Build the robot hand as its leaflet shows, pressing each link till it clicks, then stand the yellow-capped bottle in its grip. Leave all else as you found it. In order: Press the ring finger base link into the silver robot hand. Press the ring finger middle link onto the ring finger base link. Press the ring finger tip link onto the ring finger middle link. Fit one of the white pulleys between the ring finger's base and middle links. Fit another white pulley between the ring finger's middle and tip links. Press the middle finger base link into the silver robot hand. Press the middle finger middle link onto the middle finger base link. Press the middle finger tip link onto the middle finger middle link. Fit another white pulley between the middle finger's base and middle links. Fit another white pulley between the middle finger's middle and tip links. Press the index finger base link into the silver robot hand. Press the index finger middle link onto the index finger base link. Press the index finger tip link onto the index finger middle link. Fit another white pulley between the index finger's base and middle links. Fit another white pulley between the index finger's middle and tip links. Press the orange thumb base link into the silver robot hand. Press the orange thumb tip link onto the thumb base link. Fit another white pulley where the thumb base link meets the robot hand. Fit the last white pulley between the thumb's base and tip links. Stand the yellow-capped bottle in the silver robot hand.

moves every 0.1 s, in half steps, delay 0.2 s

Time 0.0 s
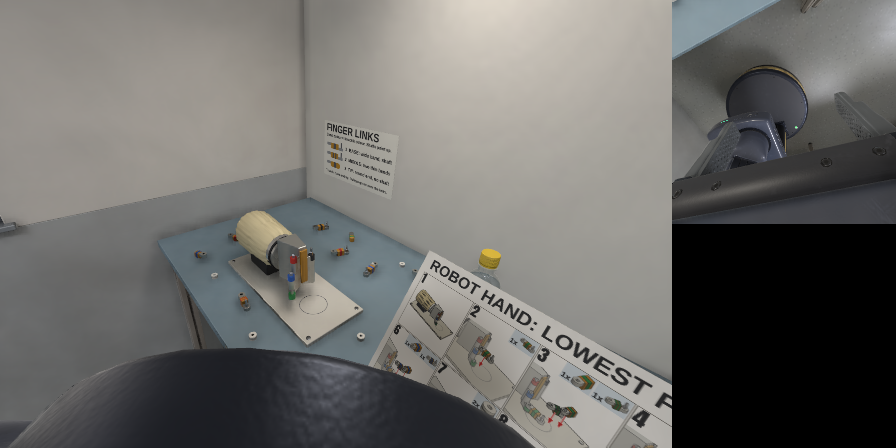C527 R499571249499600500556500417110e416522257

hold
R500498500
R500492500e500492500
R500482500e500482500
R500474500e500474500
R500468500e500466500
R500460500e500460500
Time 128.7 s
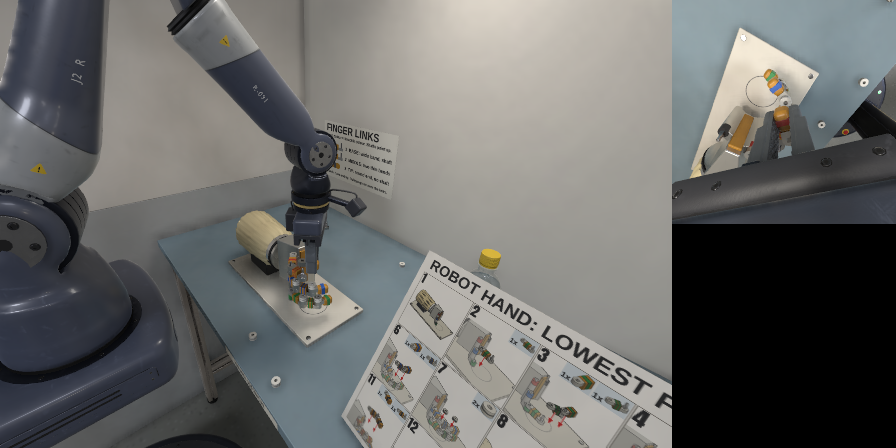C527 R490587375500600500493500400015e448459350

R499510498
R499512498
R500510500
R502510499
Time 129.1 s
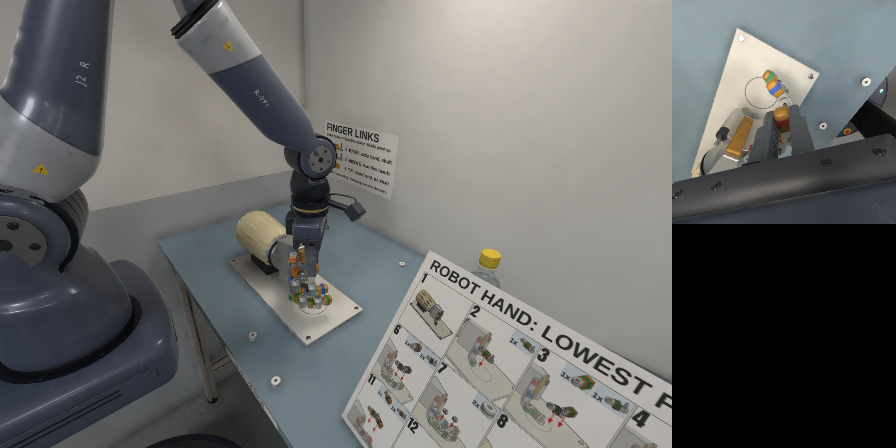C527 R490589375500600500492500400015e450460351

R499512498
R499510498
R499510498
R500510500
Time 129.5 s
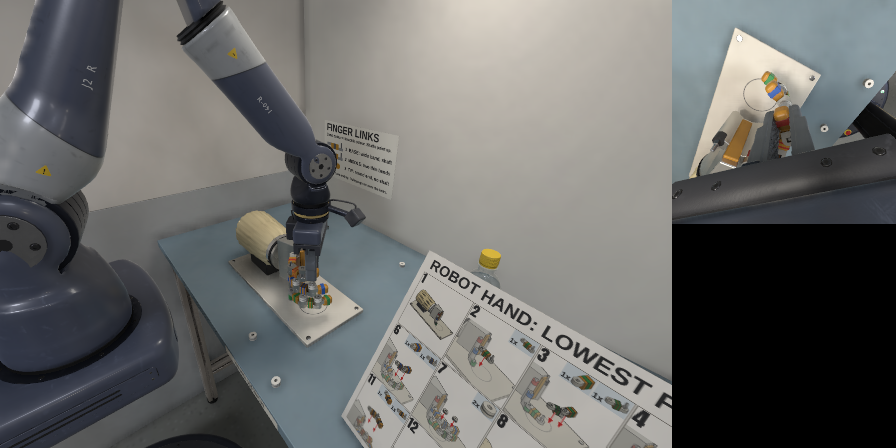C527 R490592375500600500492500400015e452461352

R500512500
R499510498
R499506498
hold
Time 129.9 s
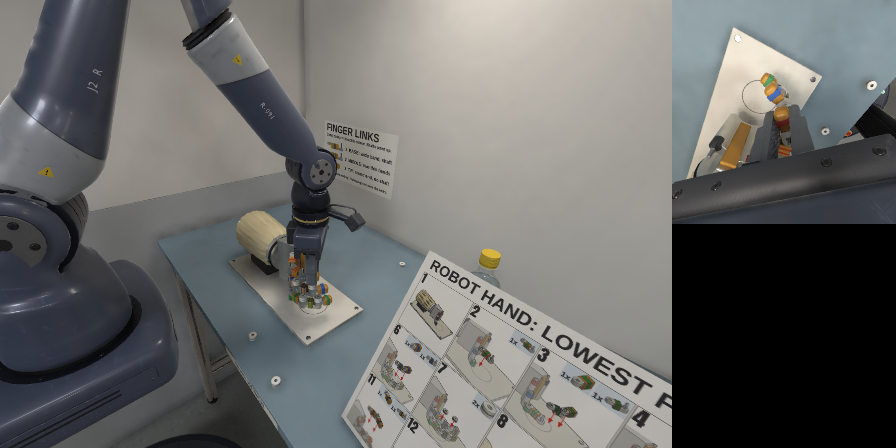C527 R490594375500600500492500400015e453462353

hold
R500502500
R500500500500500500514
R500498500500500500512
R499498498
hold
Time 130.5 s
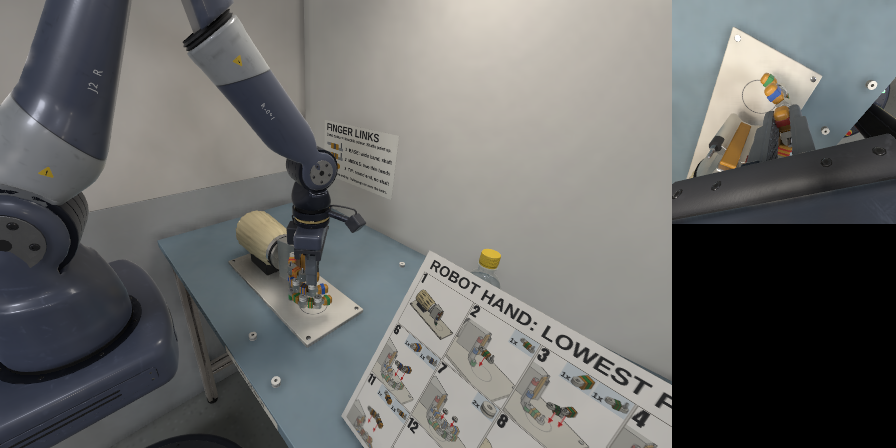C527 R491594375499600500492500400027e453462353

R499496498
R499482498
R496462498500502500500
R483438493500512500500
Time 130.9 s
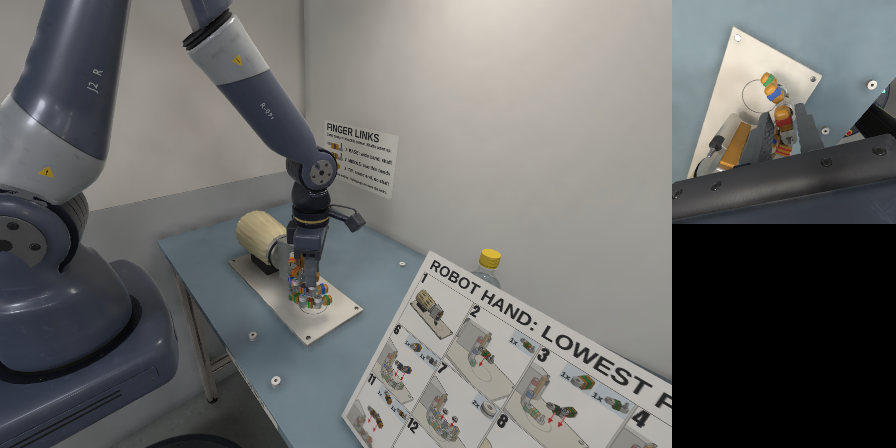C527 R490592375500600500492500400027e452461352

R466428485500524500500
R435450471500540500500
R409486462500552500500
R405526461500562500500
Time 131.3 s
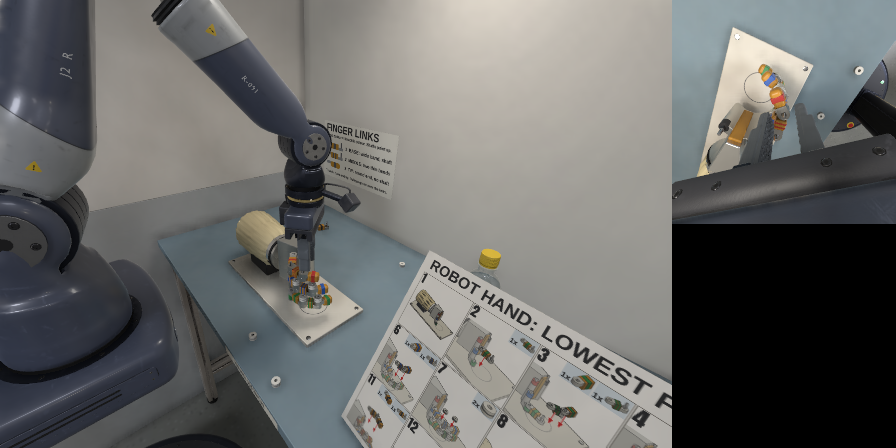C527 R485580373500600500479500402027e438454345

R417556466500566500500
R441582475501564502500
R461598483501560502500
R478596490500552500500
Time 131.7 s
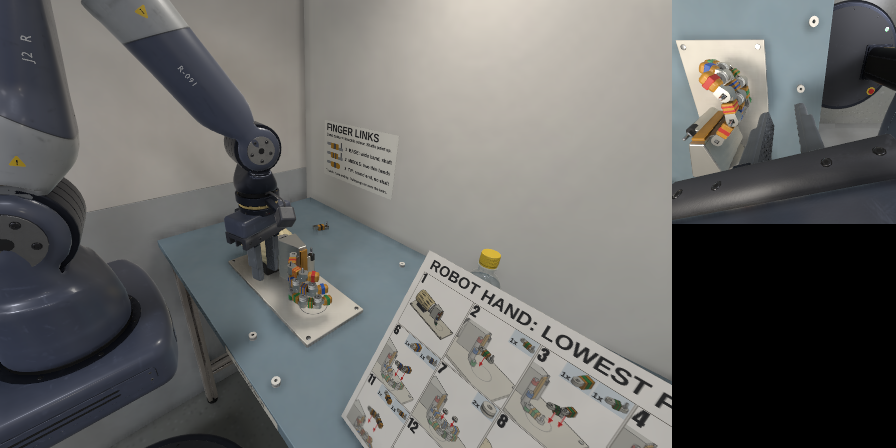C527 R466588365500600500437500423027e438454346

R488584495500540500500
R496562498502524499500
R499540498502514499500
R500518500
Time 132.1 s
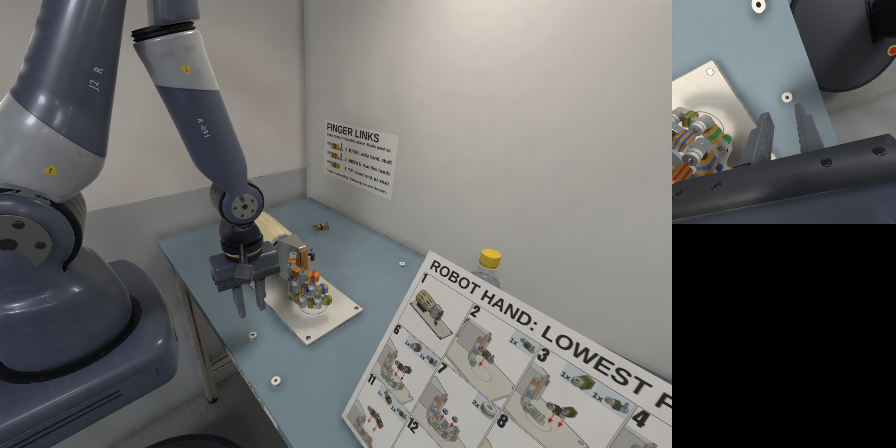C527 R461608363500600500414500449027e456466359

hold
hold
hold
R499512498
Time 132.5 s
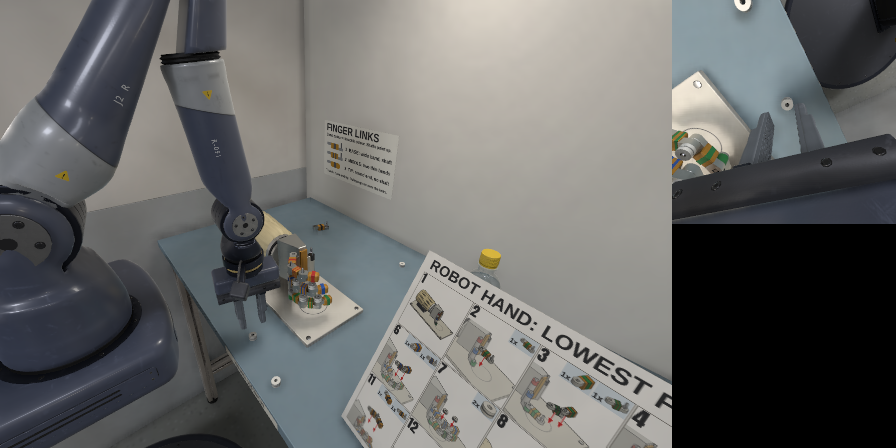C527 R462611363500600500412500453027e458468360

R496526498
R496530498
R497528500
R500526500
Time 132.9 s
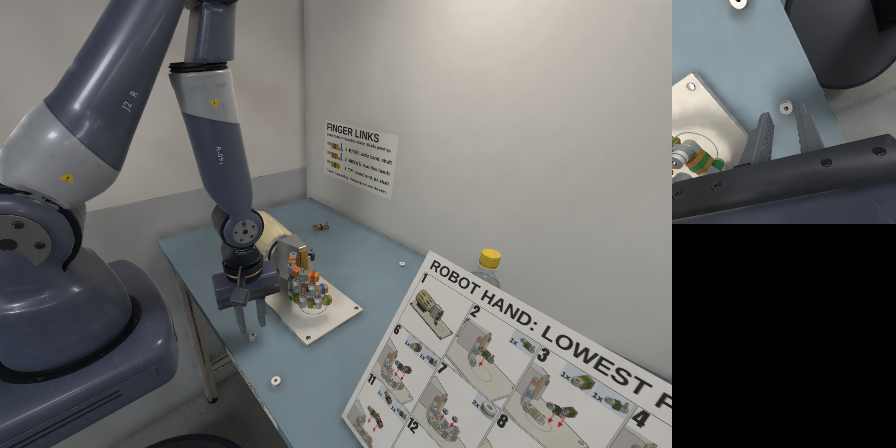C527 R461617363500600500412500453027e463472363

R500522500
R499516498
R499512498
R502508499
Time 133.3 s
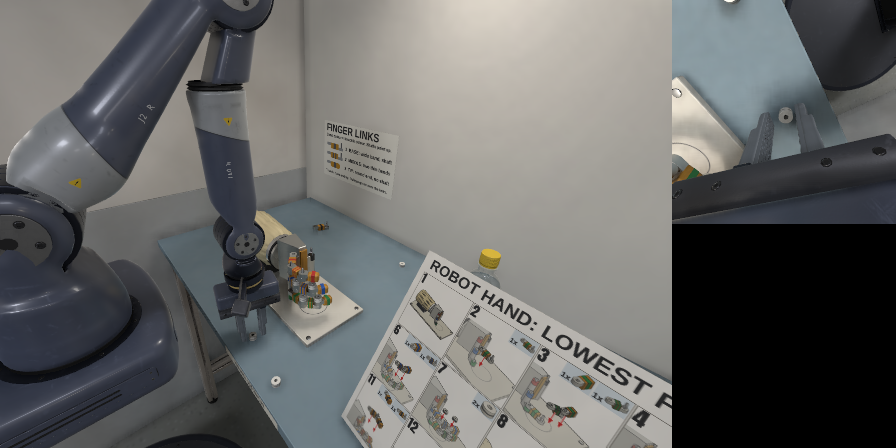C527 R461621363500600500412500453027e467478366

R502504499500500500473
R499502498
hold
hold
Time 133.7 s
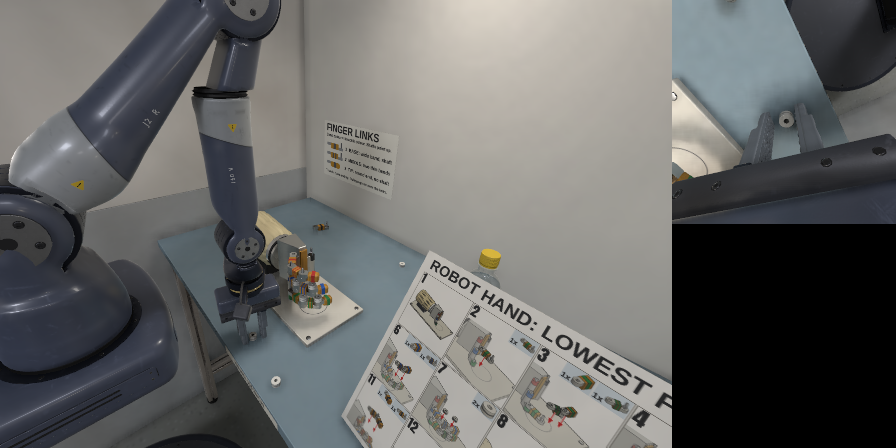C527 R461622363500600500412500453017e468479367

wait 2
R500498500
R500488500
R499476498
R499460498
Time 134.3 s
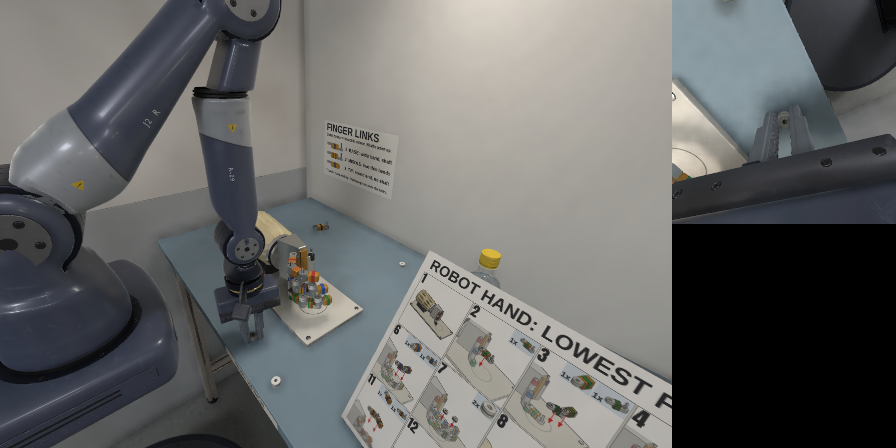C527 R461621363500600500412500453014e467478366

R499454498
R499468498
hold
hold
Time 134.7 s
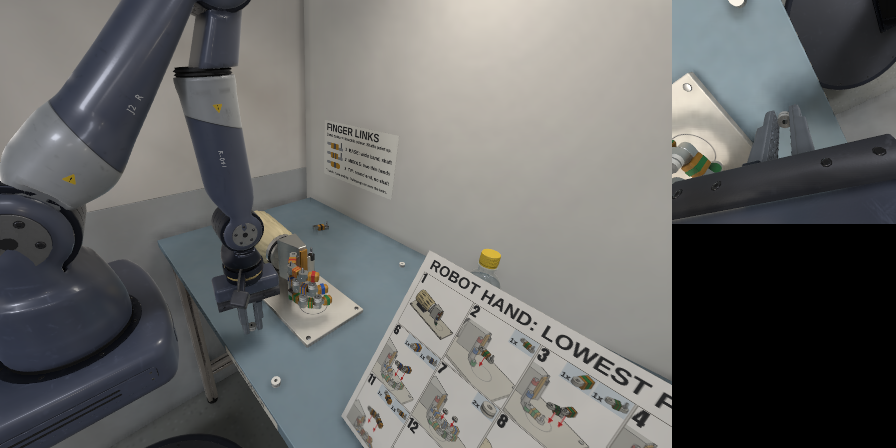C527 R461614363500600500412501453014e460470362

hold
R502468499
R503434500
R505402506
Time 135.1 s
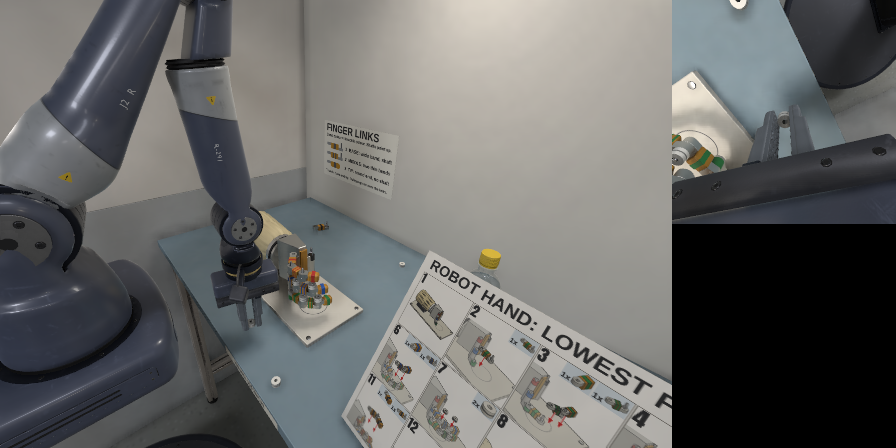C527 R461611363500600500412500453014e457467360

R516386515
R534388534
R553406549
R565444560
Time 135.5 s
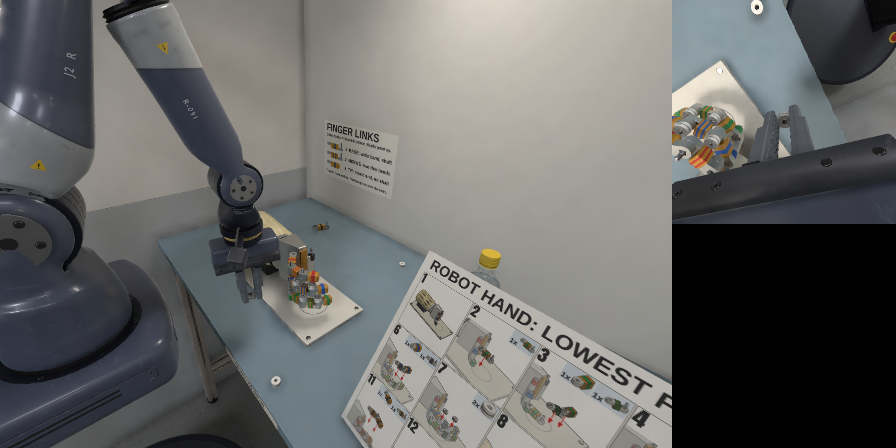C527 R464591366501600500412501453014e435453345

R567480561
R549508547
R528520526
R512514511
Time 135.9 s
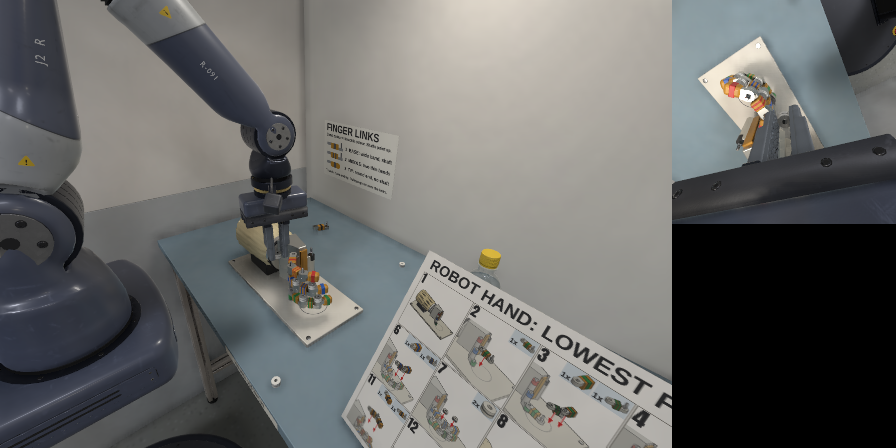C527 R477581379500600500412500453014e438454349

hold
hold
R500500497
R500506497
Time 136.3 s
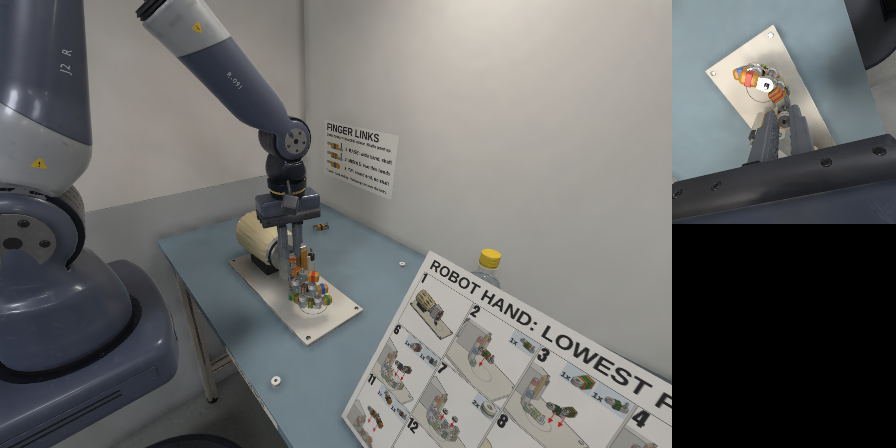C527 R479583381500600500412500453014e440455351

R502510499
R502510499
R502510499
R499510498
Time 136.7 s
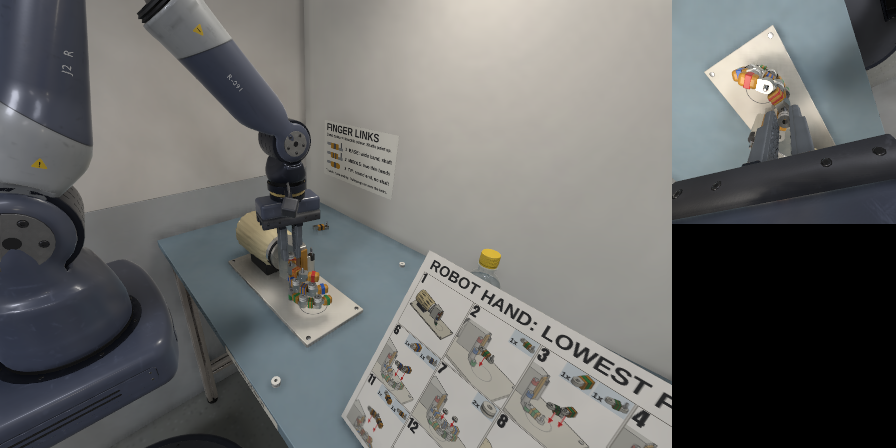C527 R479585381500600500412500453014e441456351

R499510498
R500510500
R500512500
R500512500
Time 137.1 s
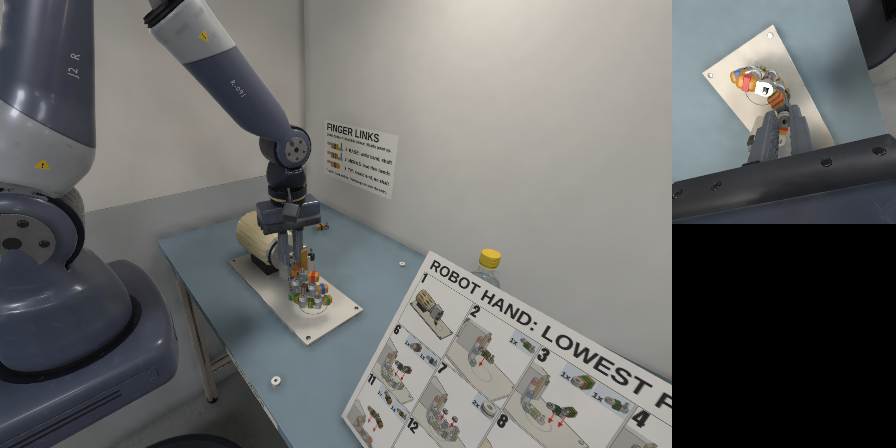C527 R479587381500600500412500453014e443457353

R500508500
R500504500
hold
hold
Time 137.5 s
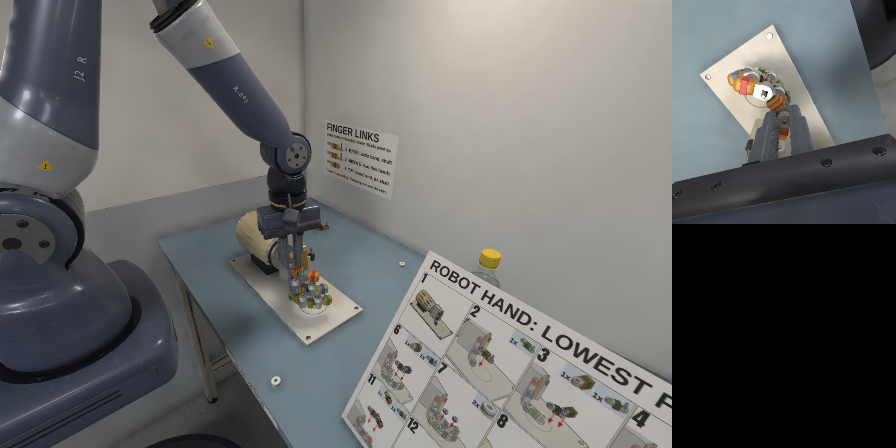C527 R479589381500600500412500453014e444458354

hold
R499500498500500500514
R499500498500500500512
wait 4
R500494497
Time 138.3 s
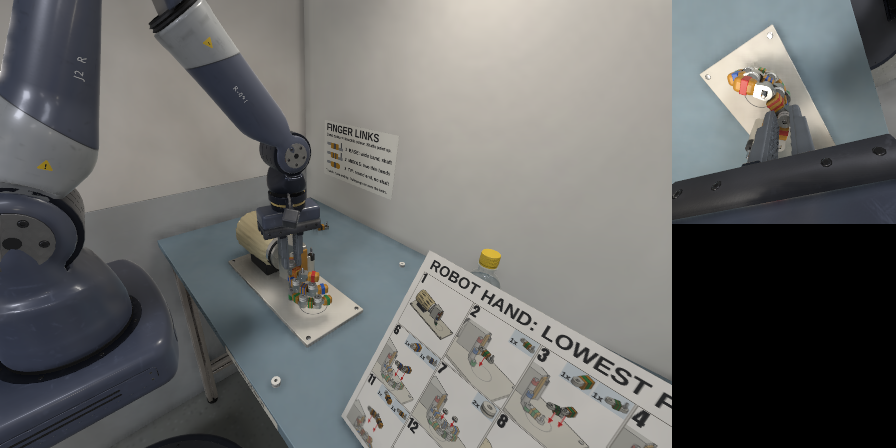C527 R479589381500600500412500453026e444458353

R500476497500498500500
R499458487500494500500
R495464446500484500500
R494488402500470500500
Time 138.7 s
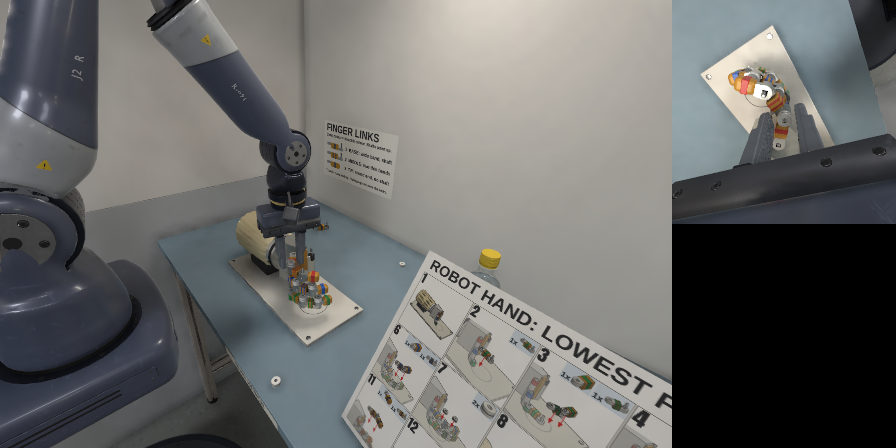C527 R479584380500600500413500451026e441456350

R493520382500458500500
R493548379497452500500
R494570386497450500500
R494582399498452501500
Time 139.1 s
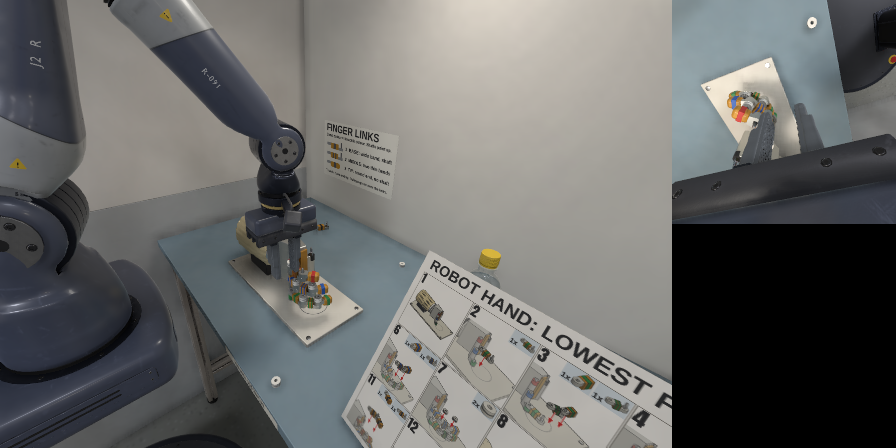C527 R478586360500600501427501431026e441454341

R494588423499460498500
R497586447499468498500
R498568473497480500500
R499548487497490500500
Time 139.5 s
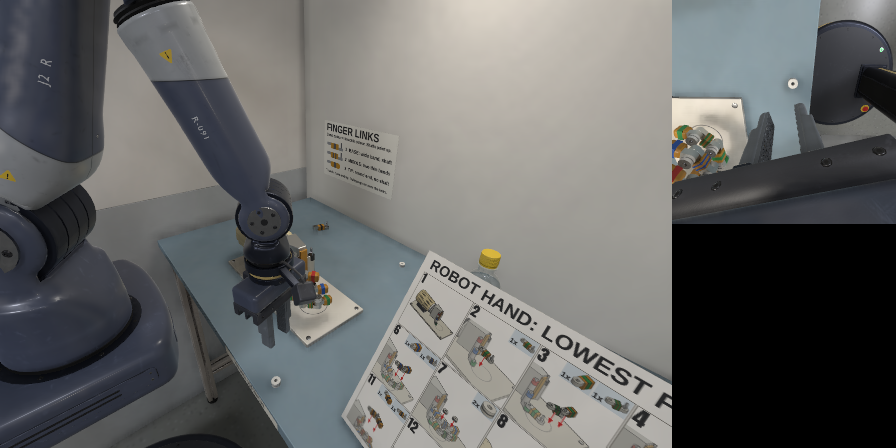C527 R477603340500600501453501412026e461464336

R497524497
R499506498500498500500
hold
hold
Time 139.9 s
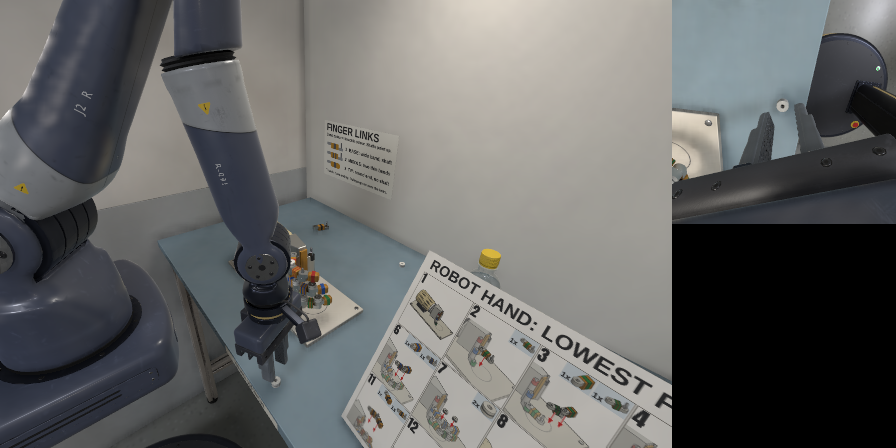C527 R477612338500600500460500408026e469469336

R500512503
R501524504
R503528503
R501526502
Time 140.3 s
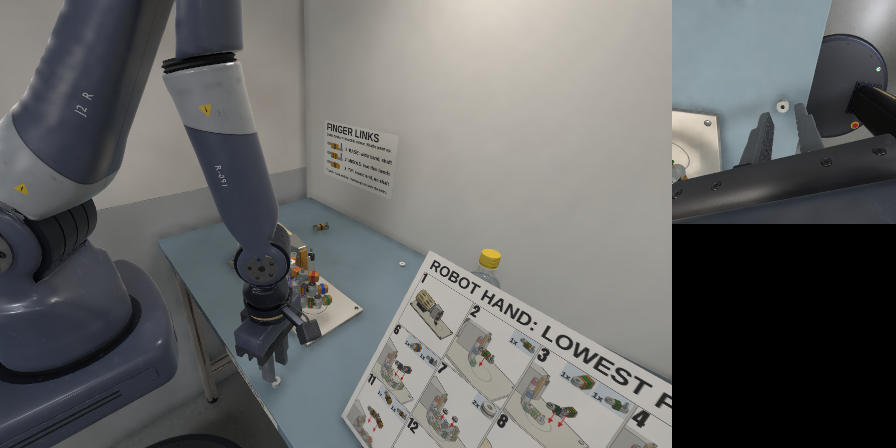C527 R477615338500600500460500408026e471472337

R499524498
R499520498
R500514500
R500510500
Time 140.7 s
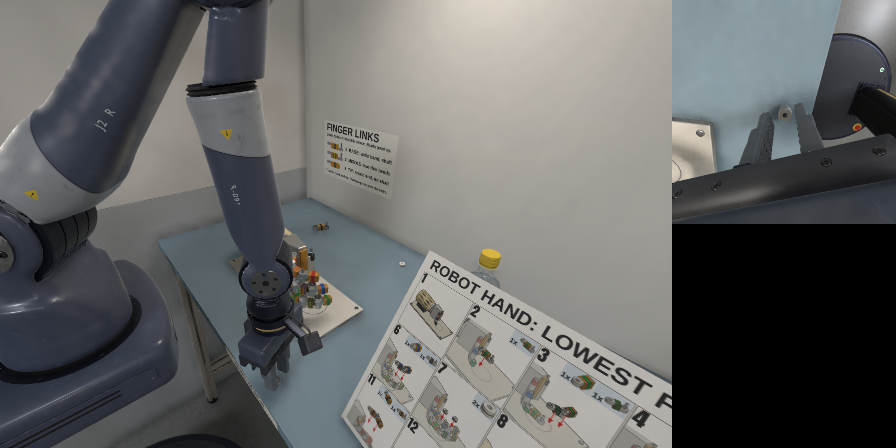C527 R478620338500600500460500408026e477477338

R500506500
R499504498502500499473
hold
hold
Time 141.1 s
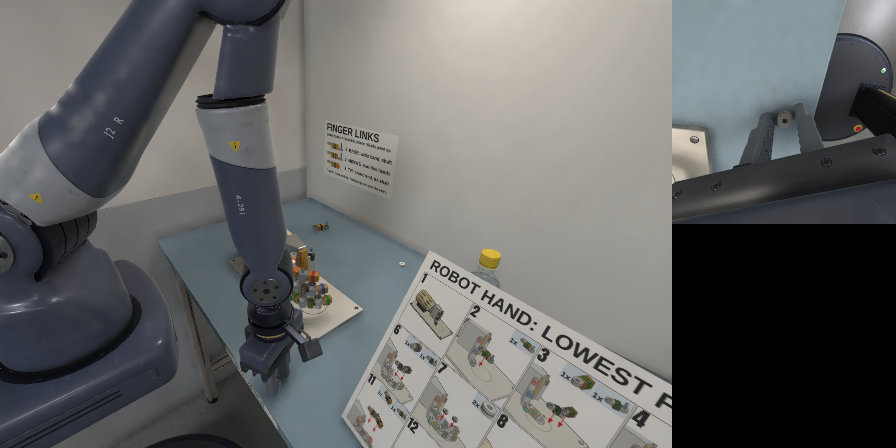C527 R478622338500600500460500408022e478478338

R498500501
R498498501
R500488500
R499476498
